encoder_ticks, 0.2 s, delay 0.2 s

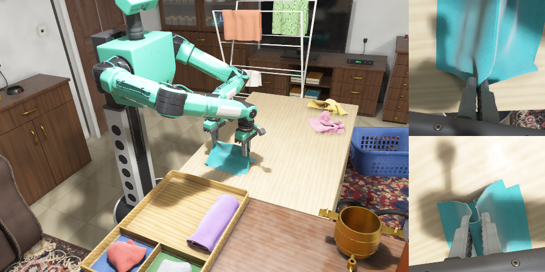R joints 90 18 -114 85 -87 66 -101, 618 -56 861, 0 0 -100, -22 -97 0, 13. L joints 60 18 -83 109 62 -97 75, 445 -16 860, 0 0 -100, -22 -98 0, 4. Torso joints 664. Base. Camera 1060 -1191 1668, -43 75 -51, 88 46 -7
3077,2255,752,3010,1053,2801,896,13,2736,2248,1108,3286,2757,949,2903,4,664,0,0,2048

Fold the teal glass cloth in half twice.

3079,2255,753,3011,1055,2804,895,9,2738,2249,1109,3289,2761,947,2898,1,664,0,0,2048
